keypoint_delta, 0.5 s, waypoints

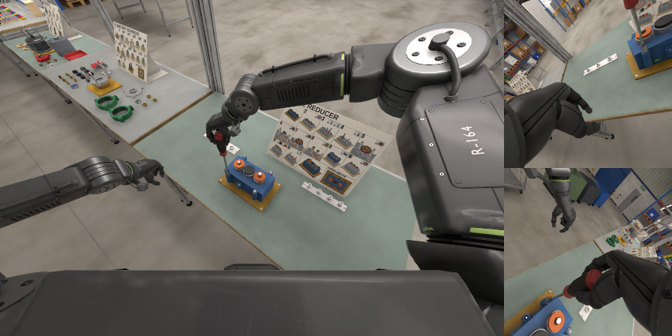R -101 404 375, 2 100 0, -94 1 34, 23, tips 13 22 104, 20 57 105, 5 57 104, -8 34 51, -18 33 46. L -322 508 296, 0 100 0, -17 0 -99, 10, tips 13 -24 105, 13 -56 106, 5 -37 62, -9 -34 55, -18 -33 50. Base. Head 0 56. Camera 1550, 0 83 56, 100 0 0

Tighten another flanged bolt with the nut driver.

R502499500460501484530500511t503525491i498487496m500487495r500500498l500501497 L500500500500500505499500496t500501500i500500500m500501499r500500500l500500500 B500500500 E499500
